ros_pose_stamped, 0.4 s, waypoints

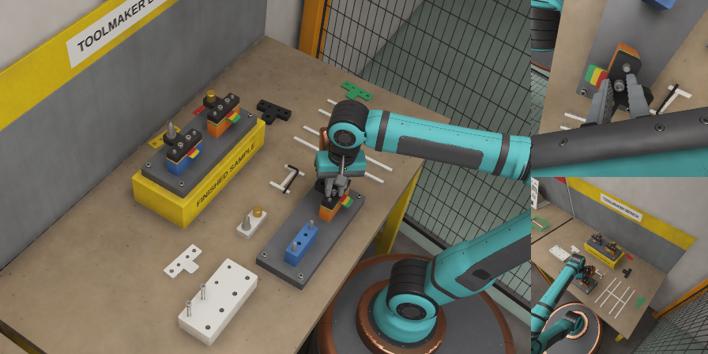R 330 38 106, -1 0 -100, 87 50 -1, 20. Camera 147 1043 1292, 22 -62 -76, -91 -41 7
pose: {position: {x: 0.3304, y: 0.0380, z: 0.1063}, orientation: {x: -0.499, y: -0.866, z: 0.003, w: 0.003}}
gripper: {position: 0.0199}

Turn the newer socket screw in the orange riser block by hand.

pose: {position: {x: 0.3306, y: 0.0382, z: 0.1058}, orientation: {x: -0.492, y: -0.871, z: 0.003, w: 0.002}}
gripper: {position: 0.0000}
